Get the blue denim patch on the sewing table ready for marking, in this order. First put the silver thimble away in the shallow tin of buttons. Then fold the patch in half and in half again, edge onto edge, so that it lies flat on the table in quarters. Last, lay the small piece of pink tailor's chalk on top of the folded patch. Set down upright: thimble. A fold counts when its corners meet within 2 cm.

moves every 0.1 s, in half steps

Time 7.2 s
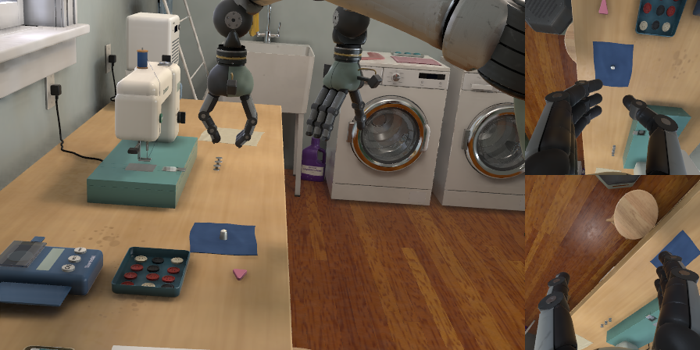C518 R550582593500600500428500430126t500425645i523574647m500574647r477574647e623491588 L490585565500600500400500500030t500525645i523477646m500477646r477477646e525499498

hold
hold
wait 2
L504502493
hold
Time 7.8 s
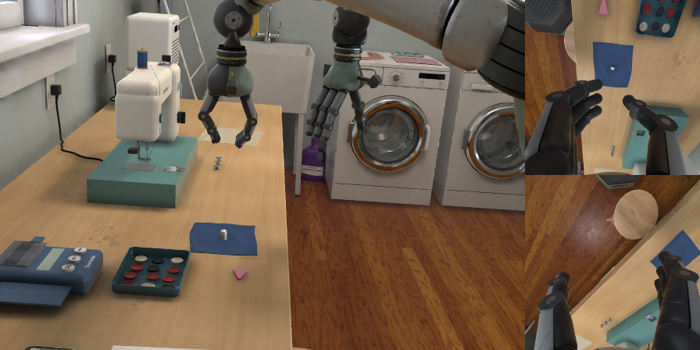C518 R550582593500600500428500430126t500425645i523574647m500574647r477574647e623491588 L490585565500600500400500499030t500525645i523477646m500477646r477477646e524499498

hold
hold
R503502499 L503502497
R503512499e494518498 L504510495e506520508
R503524499e494530498 L504524495e508534509
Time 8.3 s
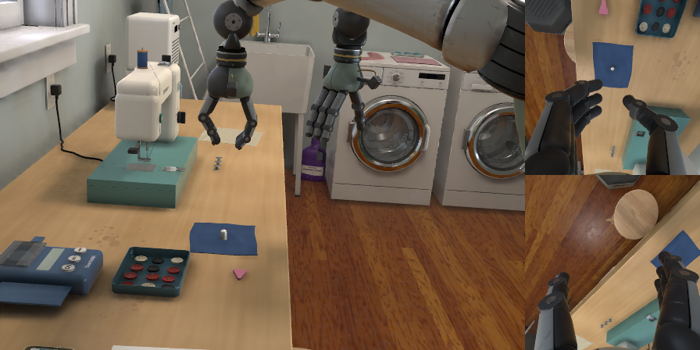C518 R550583593500600500428500430126t500425645i523574647m500574647r477574647e623492588 L490587565500600500400500499030t500525645i523477646m500477646r477477646e524500497

R501536498e494540498 L503536497e508544509
R501544498e492546497 L503546497e506550508
R501550498e494550498 L503550497e504554508
R503544499e494548498 L503544497e506550508
